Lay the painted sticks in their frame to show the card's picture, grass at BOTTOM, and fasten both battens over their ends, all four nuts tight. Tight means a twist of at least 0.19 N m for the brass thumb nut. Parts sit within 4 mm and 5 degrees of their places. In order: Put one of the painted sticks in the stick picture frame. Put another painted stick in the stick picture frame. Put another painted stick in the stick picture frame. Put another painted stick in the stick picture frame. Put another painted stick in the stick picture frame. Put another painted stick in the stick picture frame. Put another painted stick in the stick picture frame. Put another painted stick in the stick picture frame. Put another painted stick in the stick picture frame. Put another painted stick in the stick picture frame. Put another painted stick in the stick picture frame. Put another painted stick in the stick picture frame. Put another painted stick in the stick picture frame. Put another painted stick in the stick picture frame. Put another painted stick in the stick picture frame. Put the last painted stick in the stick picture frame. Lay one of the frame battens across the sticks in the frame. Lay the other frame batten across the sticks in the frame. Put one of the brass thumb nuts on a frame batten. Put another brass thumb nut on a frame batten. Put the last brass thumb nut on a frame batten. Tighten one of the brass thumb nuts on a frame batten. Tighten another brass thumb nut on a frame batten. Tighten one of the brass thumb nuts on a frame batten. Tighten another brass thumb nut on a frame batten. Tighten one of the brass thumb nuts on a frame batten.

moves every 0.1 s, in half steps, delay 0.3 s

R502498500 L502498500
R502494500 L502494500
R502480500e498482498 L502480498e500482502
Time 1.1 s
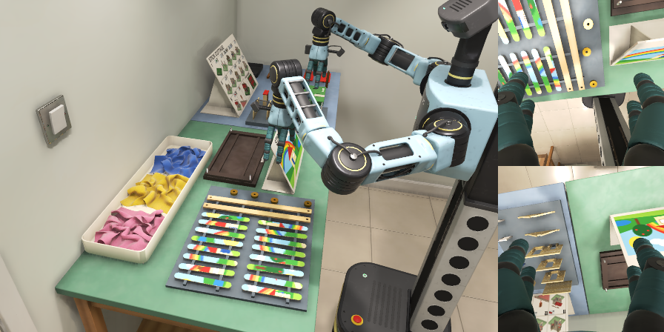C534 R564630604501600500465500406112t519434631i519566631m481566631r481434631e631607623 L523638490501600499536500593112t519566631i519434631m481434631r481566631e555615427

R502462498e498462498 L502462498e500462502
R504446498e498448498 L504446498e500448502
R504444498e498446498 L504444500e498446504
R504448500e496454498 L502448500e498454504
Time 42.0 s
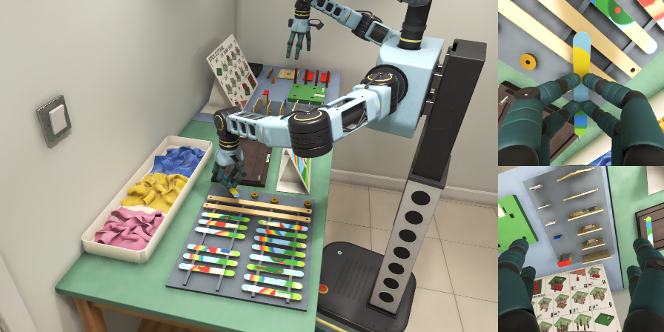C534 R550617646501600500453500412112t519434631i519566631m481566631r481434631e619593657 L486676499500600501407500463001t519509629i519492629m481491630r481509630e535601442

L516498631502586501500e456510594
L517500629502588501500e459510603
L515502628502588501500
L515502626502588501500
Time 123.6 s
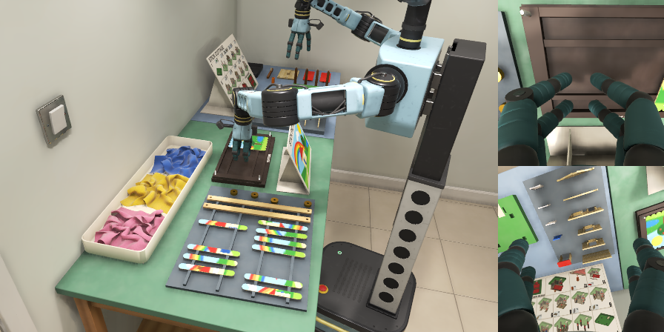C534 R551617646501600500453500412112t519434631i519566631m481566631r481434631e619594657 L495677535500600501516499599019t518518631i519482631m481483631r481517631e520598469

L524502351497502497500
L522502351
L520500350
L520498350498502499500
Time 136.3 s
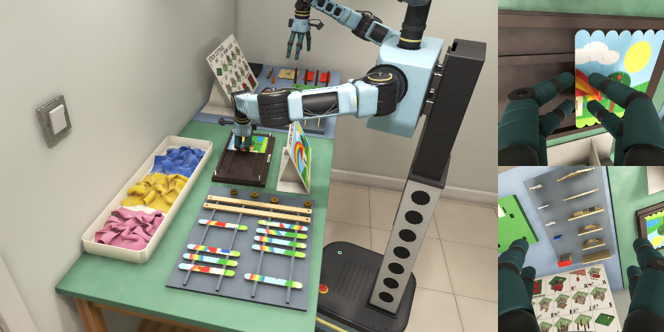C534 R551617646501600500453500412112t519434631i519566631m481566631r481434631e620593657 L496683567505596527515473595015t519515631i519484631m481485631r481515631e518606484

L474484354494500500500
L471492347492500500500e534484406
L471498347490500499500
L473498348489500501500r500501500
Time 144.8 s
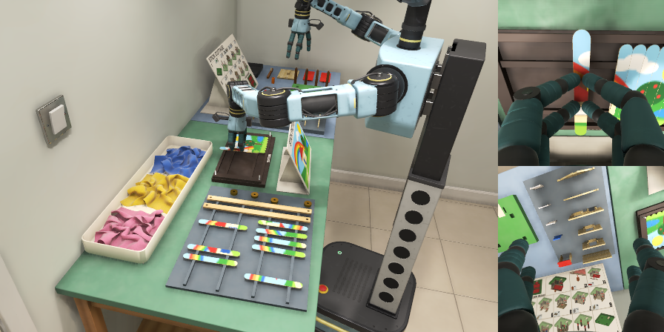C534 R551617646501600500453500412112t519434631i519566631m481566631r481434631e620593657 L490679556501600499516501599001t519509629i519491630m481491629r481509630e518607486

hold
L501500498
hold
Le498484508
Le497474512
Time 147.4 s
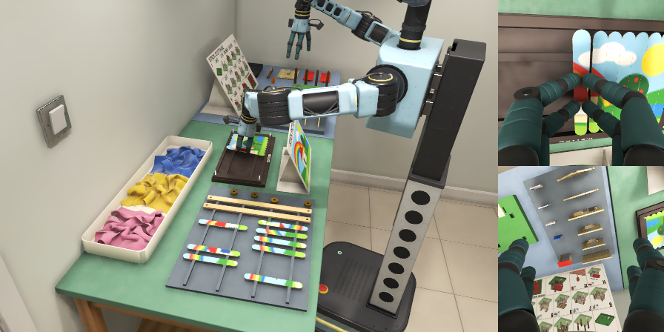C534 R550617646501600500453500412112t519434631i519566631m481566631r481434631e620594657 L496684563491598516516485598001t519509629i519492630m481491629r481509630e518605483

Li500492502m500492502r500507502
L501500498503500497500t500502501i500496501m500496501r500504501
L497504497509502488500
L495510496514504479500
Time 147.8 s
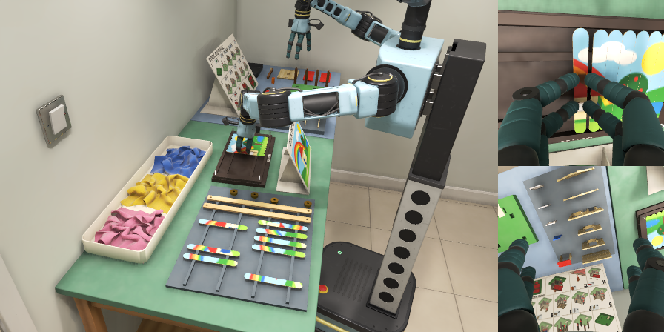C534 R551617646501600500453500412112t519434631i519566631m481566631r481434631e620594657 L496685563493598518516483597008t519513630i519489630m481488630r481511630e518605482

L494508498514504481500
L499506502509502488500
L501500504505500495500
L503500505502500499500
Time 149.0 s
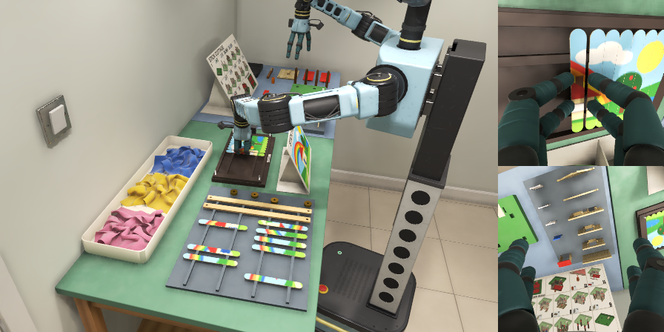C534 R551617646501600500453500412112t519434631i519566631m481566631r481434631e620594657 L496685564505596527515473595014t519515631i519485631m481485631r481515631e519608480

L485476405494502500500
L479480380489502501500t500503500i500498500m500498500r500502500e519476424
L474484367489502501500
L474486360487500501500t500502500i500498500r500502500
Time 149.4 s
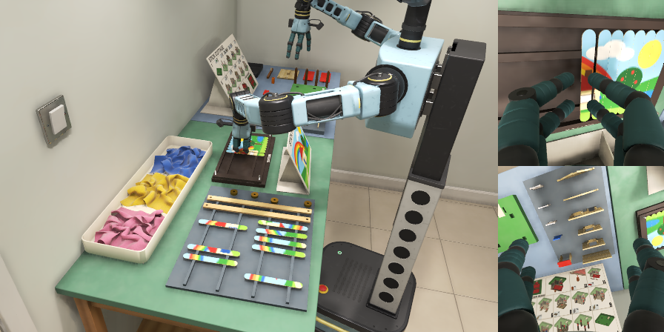C534 R551617646501600500453500412112t519434631i519566631m481566631r481434631e620594657 L495680557504596527515473595014t519515631i519485631m481485631r481515631e520606474

L475490356487500501500
L478494353487502501500
L476496352487502501500
L474496352487502501500
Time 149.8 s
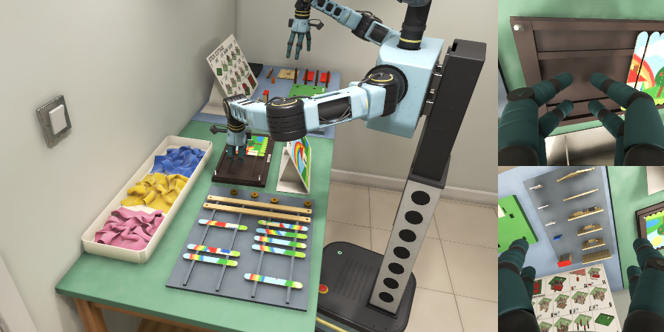C534 R551617646501600500453500412112t519434631i519566631m481566631r481434631e620594657 L490677535503598521516479596018t519518631i519483631m481483631r481517631e524602458

L474498352485500502500
L474502352487500503500
L475504354487502503500
L474506358487502501500
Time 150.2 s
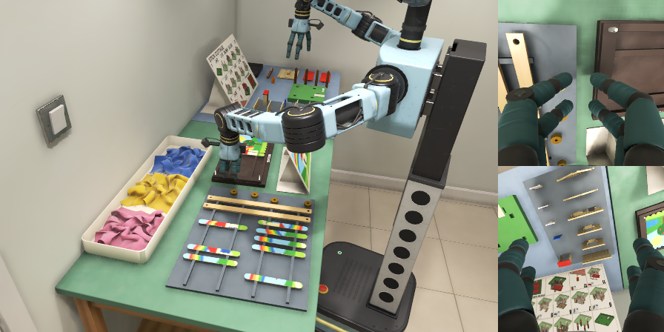C534 R551617646501600500453500412112t519434631i519566631m481566631r481434631e620594657 L486676508503599514517486598019t519518631i519483631m481483631r481517631e533600444

L480504376485500502500
L485504396487500503500
L488502424489500501500
L492502446
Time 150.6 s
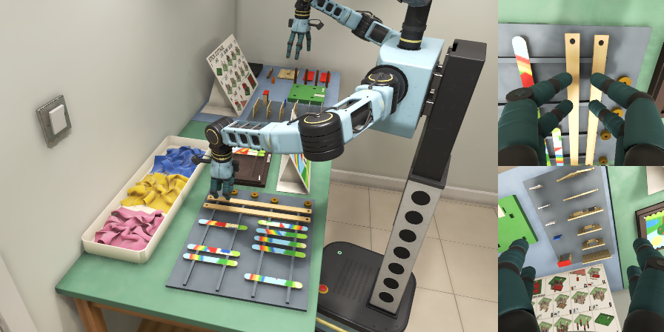C534 R551617646501600500453500412112t519434631i519566631m481566631r481434631e619594657 L481677482502600507518493598019t519518631i519483631m481483631r481517631e541600436

L495500472496500501500
hold
hold
hold
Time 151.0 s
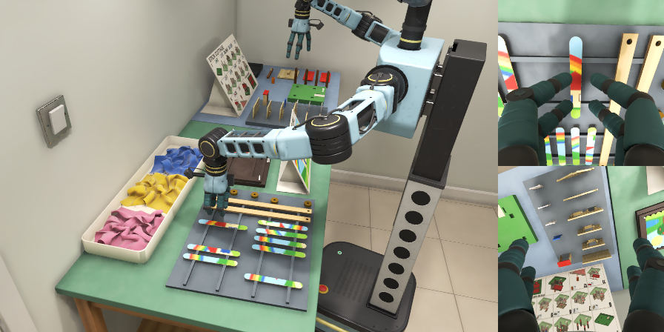C534 R550617646501600500453500412112t519434631i519566631m481566631r481434631e619594657 L478678466501600501518499598019t519518631i519483631m481483631r481517631e544599433

L510520501500502500500
L515540500500504500500
L515552500
L510546501499502502500
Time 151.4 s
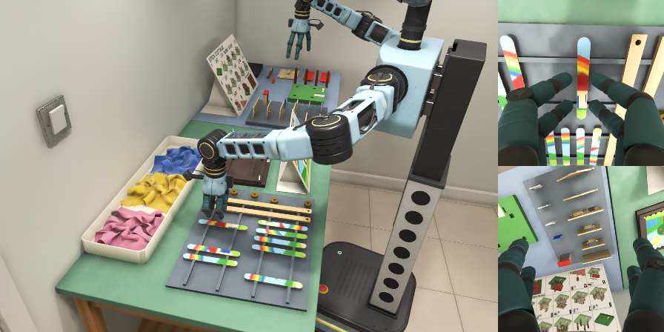C534 R550617646501600500453500412112t519434631i519566631m481566631r481434631e619594656 L478678464501600500517500598019t519518631i519483631m481483631r481517631e545599433

L508536500
L504524501
L502512501
hold
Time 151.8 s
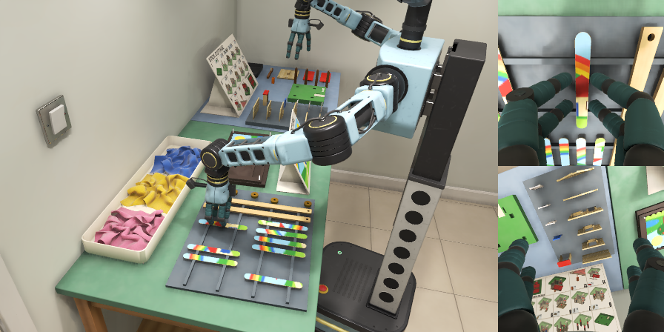C534 R550617646501600500453500412112t519434631i519566631m481566631r481434631e619594656 L480686464501600500519500598019t519518631i519483631m481483631r481517631e544601434

hold
Lt500495500i500505500m500505500r500495500
hold
Lt500495500i500505500r500495500
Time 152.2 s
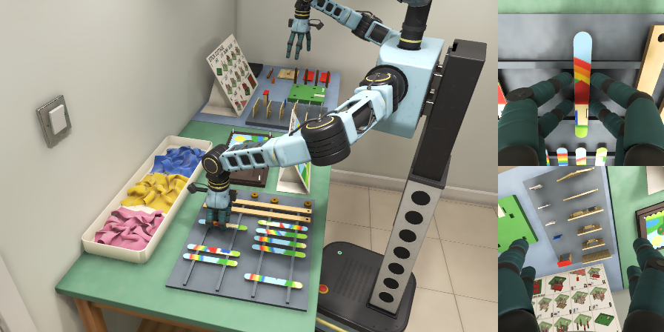C534 R550617646501600500453500412112t519434631i519566631m481566631r481434631e619594657 L480690464501600500519500598019t519518631i519483631m481483631r481517631e543601435

Lt500496499i500507498m500506498r500493498
Lt500495498i500509496m500508497r500491496
Li500509496
Lr500493497
L502494501t500496499i500507498m500506498r500494498
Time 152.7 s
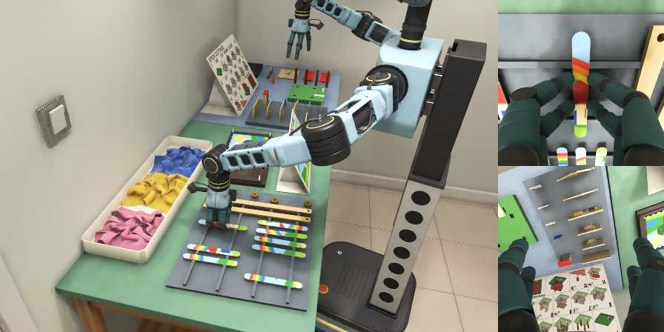C534 R551617646501600500453500412112t519434631i519566631m481566631r481434631e619594657 L480689464500600500519500598013t519514631i519485632m481485631r481514632e543601434

L502488501t500496499i500506498m500505498r500495498
L503478505i500507498m500506498r500493498
L504470509t500496498i500508497m500507497r500491497
L506464524t500495497i500509496m500508496r500490496
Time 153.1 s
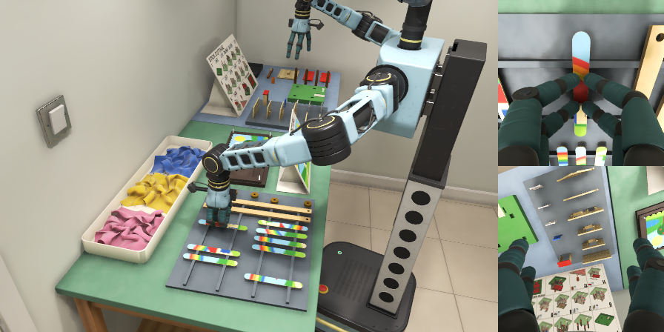C534 R551617646501600500453500412112t519434631i519566631m481566631r481434631e619594656 L480689464500600500519500598003t519510630i519491629m481491629r481509629e543601434

L508462539t500494497i500510495m500510496r500489495
L512466563t500493497i500511494m500511495r500488494
L515470583i500513494m500512495r500487494
L516476602t500492496i500514493m500513493r500485493e465496530
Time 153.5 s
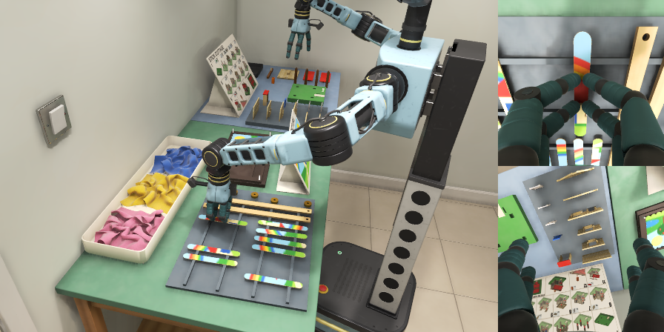C534 R550617646501600500453500412112t519434631i519566631m481566631r481434631e619594656 L480684466500600500519500598001t519509630i519492629m481491629r481509630e544600434

L516480614500498500500t500491496i500515492m500514493r500484492e454496541
L517484621t500490495i500516491m500516492r500483491e449496550
L514488622i500518491m500517491r500482490
L514492622t500489495i500519490m500518491r500481490
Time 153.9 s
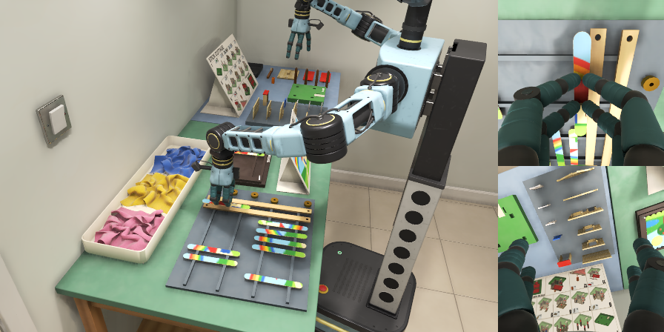C534 R550617646501600500453500412112t519434631i519566631m481566631r481434631e619593657 L482679480500600499519500598001t519509629i519492629m481492629r481509630e541600436

L516498623501498498500t500488494i500520489m500519489r500480488
L516500625t500487494i500521488m500520489r500479488
L516500625502498501500
L514500622
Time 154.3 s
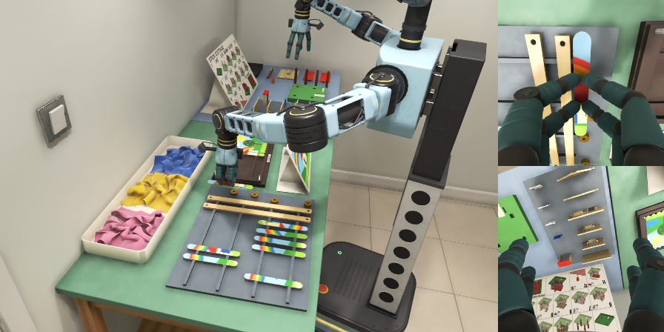C534 R550617646501600500453500412112t519434631i519566631m481566631r481434631e619594657 L484677502500600499518501598001t519509629i519492630m481492629r481509630e532600446

L516500616502498501500
L515500612e471504592
L514500608e477502591
L513500597
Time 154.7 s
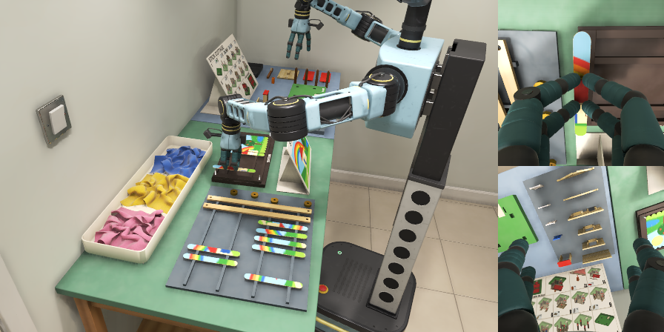C534 R550617646501600500453500412112t519434631i519566631m481566631r481434631e619594657 L486677525501600499517501598001t519509629i519492630m481492629r481509630e523601461

L513500582501498502500
L511500565
L510500548t500488494i500520489m500519489
L507500527
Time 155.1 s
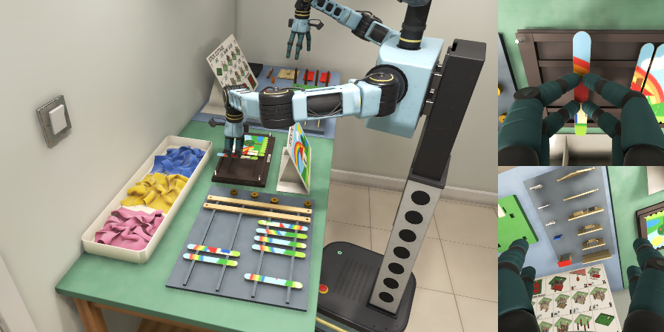C534 R551617646501600500453500412112t519434631i519566631m481566631r481434631e620593657 L488678545501600499517501599001t519509629i519492630m481492629r481509630e519602477

L504500509
hold
hold
hold
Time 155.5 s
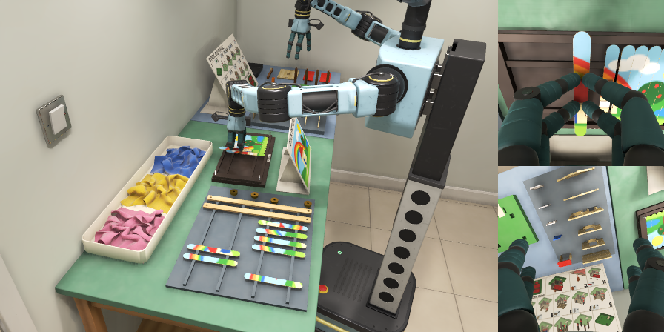C534 R551617646501600500453500412112t519434631i519566631m481566631r481434631e620593657 L490678555501600499515501599001t519509629i519492630m481491629r481509630e518603486

hold
L501500498
L501500496
hold
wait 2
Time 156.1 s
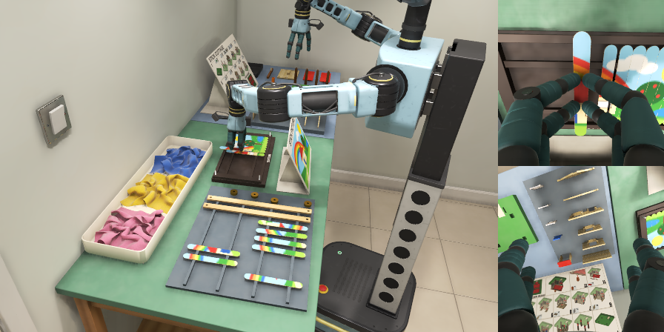C534 R551617646501600500453500412112t519434631i519566631m481566631r481434631e620593657 L490678555500600500516500599001t519509629i519492630m481491629r481509630e518603486

L508506508508500508500
L516514517514500516500
L522524516519500520500
L523526508518500517500
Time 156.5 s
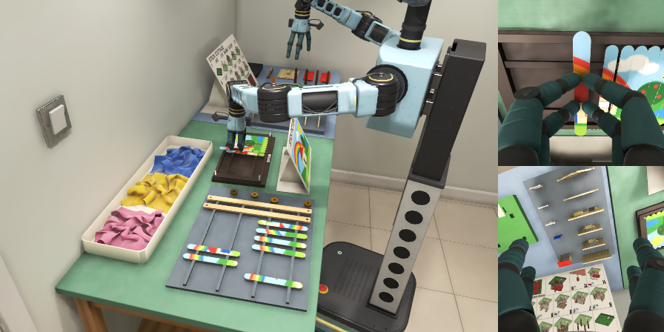C534 R551617646501600500453500412112t519434631i519566631m481566631r481434631e620593657 L490678555500600500516500599001t519509629i519492630m481491629r481509630e518603485

L518522501513500512500
L513514497
L511508497503500503500
L511504497
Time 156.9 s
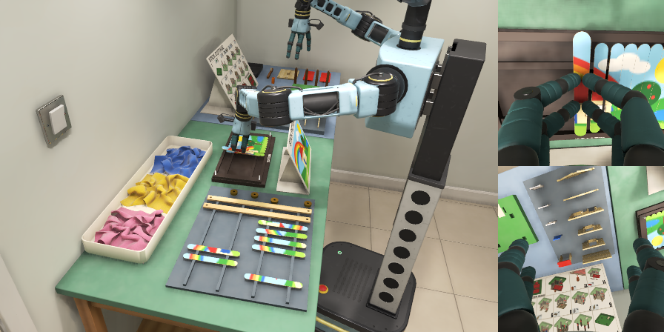C534 R551617646501600500453500412112t519434631i519566631m481566631r481434631e620593657 L492682558490599509516493598001t519509629i519492629m481492629r481509630e518604481

L511500497502500499500
L509500496505500497500
L505504495508502492500
L503508497509502488500
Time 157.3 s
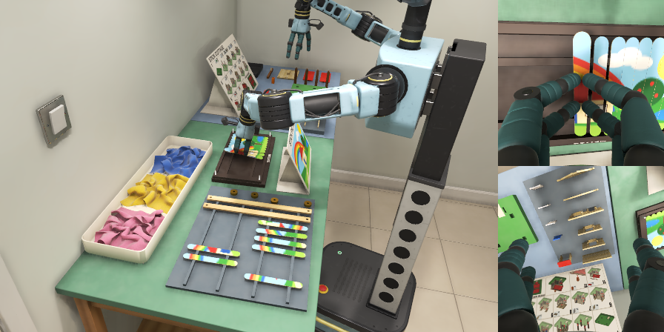C534 R551617646501600500453500412112t519434631i519566631m481566631r481434631e620593657 L494684557487598512516490598001t519509629i519492630m481491629r481509630e519605479

L503506497t500492496i500514492m500514493r500485492
L505502497504500495500t500500499i500503498m500503498r500497498
L505500497502500499500t500505501i500494501m500494501r500505501
Lt500506502i500493502m500493502r500507502
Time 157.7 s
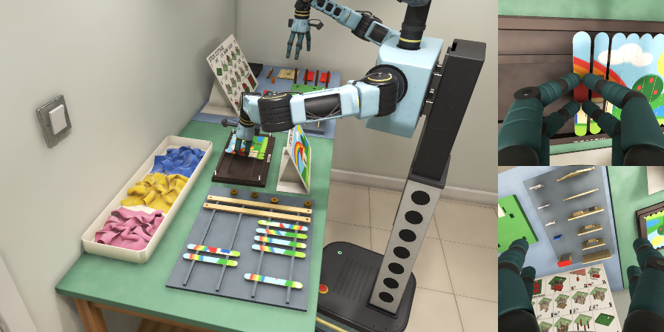C534 R550617646501600500453500412112t519434631i519566631m481566631r481434631e620593657 L495685557491598516516485598001t519509629i519492630m481491629r481509630e519606477

Lt500506503i500492503m500492503r500507502
L501500498501500498500t500503501i500496501m500496501r500504501
L499506498507502489500
L494510498514504481500
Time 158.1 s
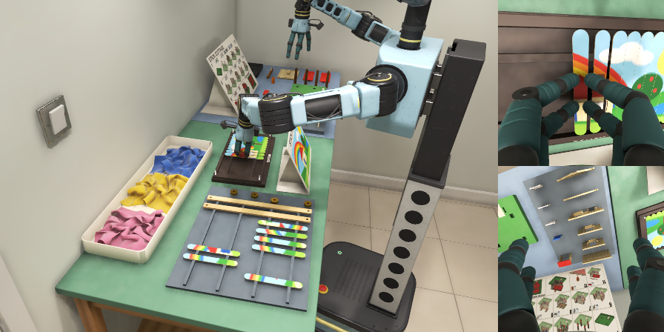C534 R551617646501600500453500412112t519434631i519566631m481566631r481434631e620593657 L495685557493598518516483597008t519512630i519489630m481489630r481511630e519607476

L496508501515504481500
L499504502512502487500
L503500505
L505500505
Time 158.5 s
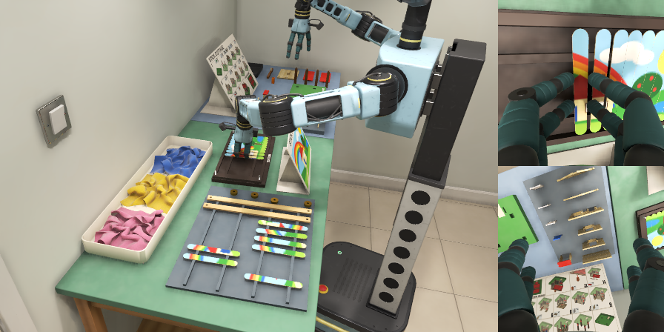C534 R551617646501600500453500412112t519434631i519566631m481566631r481434631e620593657 L495686557499598522516479596014t519515631i519485631m481485631r481515631e519608476

L504500507
L504500507
hold
L502498501
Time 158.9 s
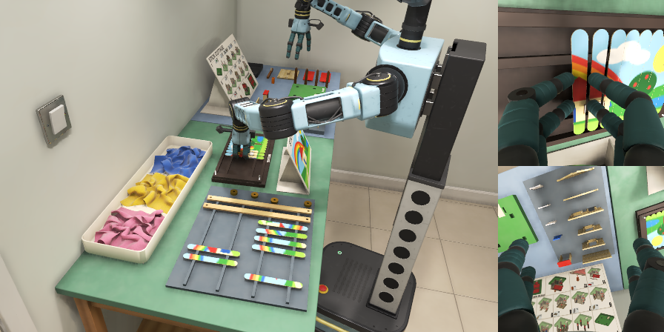C534 R551617646501600500453500412112t519434631i519566631m481566631r481434631e620593657 L495687558505596527515473595014t519515631i519485631m481485631r481515631e520609475

L501492498
L501484496
L500474492
L498468483
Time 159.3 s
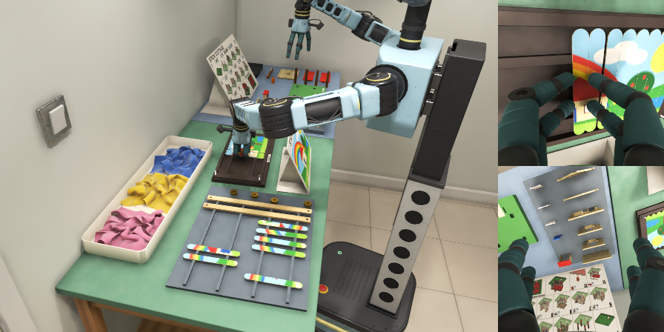C534 R551617646501600500453500412112t519434631i519566631m481566631r481434631e620593657 L495687559505596527515473595014t519515631i519485631m481485631r481515631e520609476

L492466461
L489470435498502499500
L484476400494502500500
L481484372492502500500t500502500i500497500m500498500r500502500
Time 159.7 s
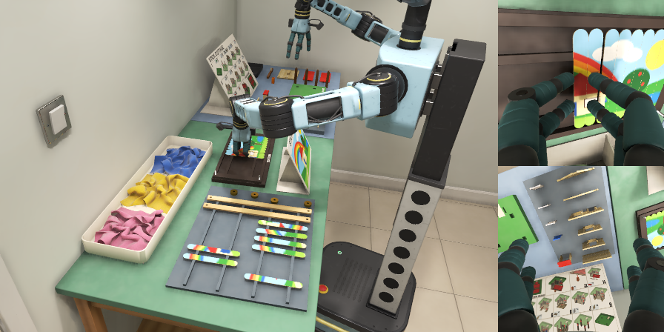C534 R551617646501600500453500412112t519434631i519566631m481566631r481434631e620593657 L495684558505596527515473595014t519515631i519485631m481485631r481515631e520608474

L475488354490500499500e537480411
L471490347489500501500i500498500e542480414
L470490345489500501500e547482420
L472490343489502501500e549484426
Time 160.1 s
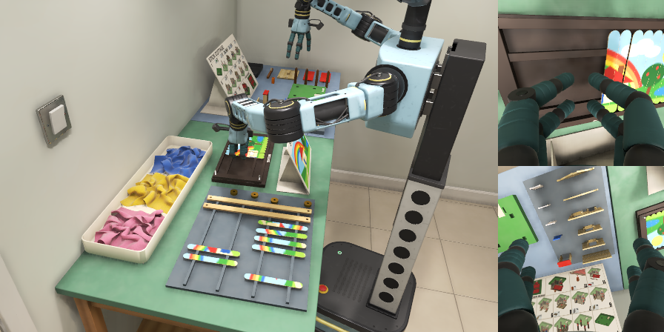C534 R551617646501600500453500412112t519434631i519566631m481566631r481434631e620593657 L492679542504597524516475595015t519516631i519485631m481485631r481516631e523605461

L475494342487502501500
L474498344487502501500
L476500344487500501500
L474500346487500501500
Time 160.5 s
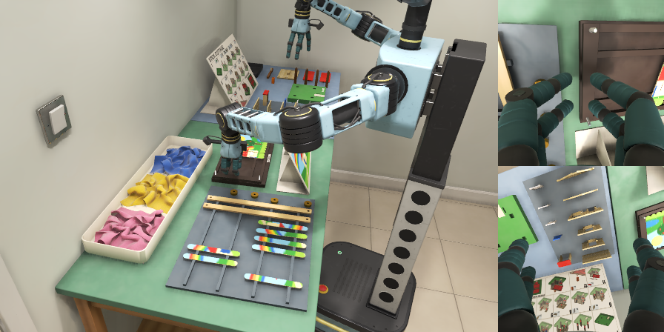C534 R551617646501600500453500412112t519434631i519566631m481566631r481434631e620594657 L487677514503598519516481597019t519517631i519483631m481483631r481517631e532601446

L476500346487500503500
L473502348487500503500
L474506346487502503500
L473508349487502501500
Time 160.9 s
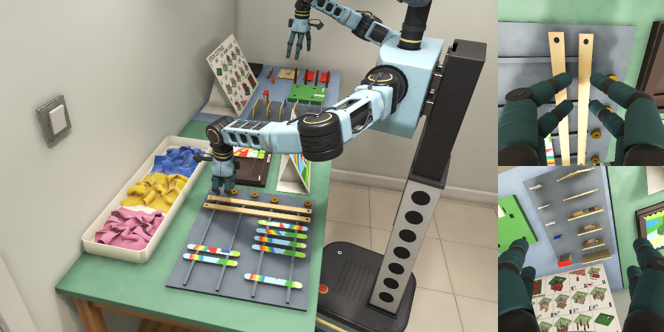C534 R550617646501600500453500412112t519434631i519566631m481566631r481434631e619594657 L482677486503599512517487598019t519517631i519483631m481483631r481517631e541600436

L477506365489500503500
L481504389489500503500
L485500417491500504500
L489498441
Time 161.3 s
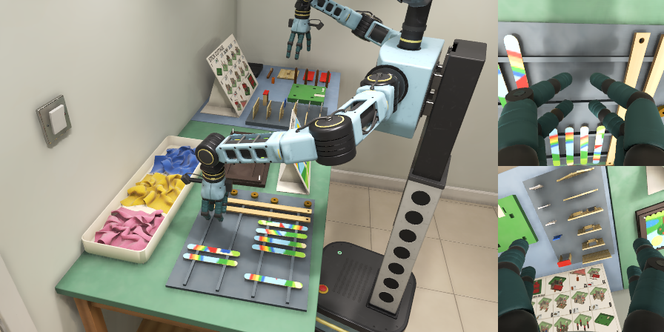C534 R550617646501600500453500412112t519434631i519566631m481566631r481434631e619594657 L477678458502600506518494598019t519517631i519483631m481483631r481517631e546599432

L494498467496500501500
hold
hold
L502498501
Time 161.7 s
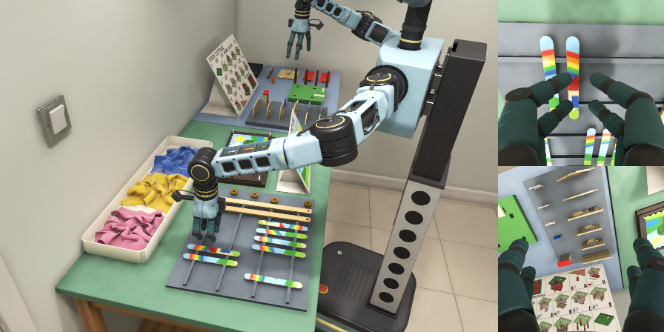C534 R550617646501600500453500412112t519434631i519566631m481566631r481434631e619594656 L474678441501600501518499598019t519517631i519483631m481483631r481517631e547599432

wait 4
L503496503
hold
hold
hold
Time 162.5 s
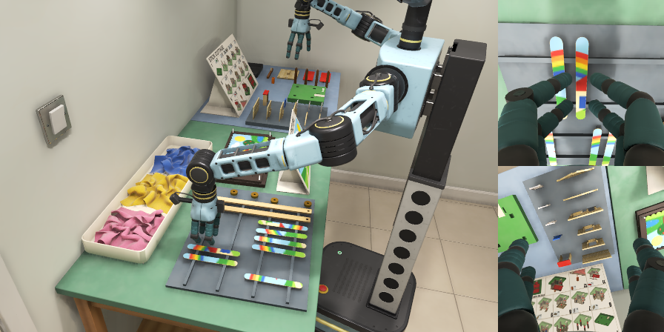C534 R550617646501600500453500412112t519434631i519566631m481566631r481434631e619594656 L473678439501600500518500598019t519517631i519483631m481483631r481517631e546599432

L509518498
L515536498500502500500
L515546498
L511544499
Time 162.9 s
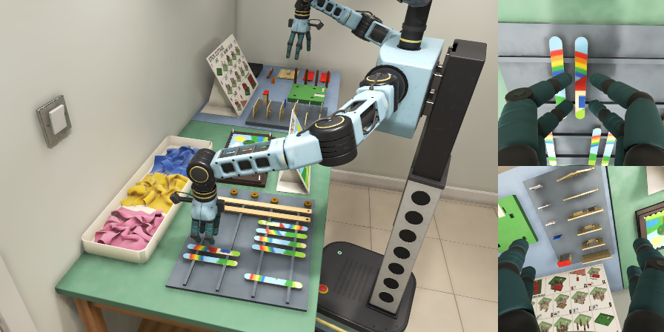C534 R550617646501600500453500412112t519434631i519566631m481566631r481434631e619594656 L473678439501600500518500598019t519517631i519483631m481483631r481517631e546599432

L506534500
L504524499
hold
L502504501
